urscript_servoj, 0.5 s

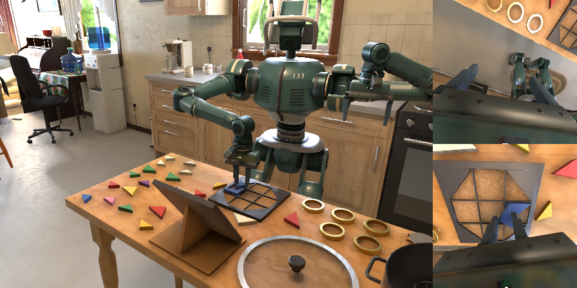R joints 84 20 -96 95 -97 83 72, 436 -29 54, 0 0 -100, 7 -100 0, 28. L joints 114 85 -77 135 -60 114 -123, 254 318 282, 0 0 -100, 0 -100 0, 110. Torso joints 361. Base. Camera 1368 364 590, -82 -44 -36, -46 89 -1
servoj([1.4611, 0.3404, -1.6679, 1.6640, -1.6890, 1.4488, 1.2644]) # right
rq_move(189) # right
servoj([1.9937, 1.4763, -1.3380, 2.3533, -1.0494, 1.9858, -2.1464]) # left
rq_move(0) # left
set_torso([0.361])
set_base([0.000, 0.000, 0.0000])

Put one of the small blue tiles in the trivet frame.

servoj([1.4395, 0.2865, -1.6634, 1.6149, -1.7047, 1.4509, 1.5202]) # right
rq_move(195) # right
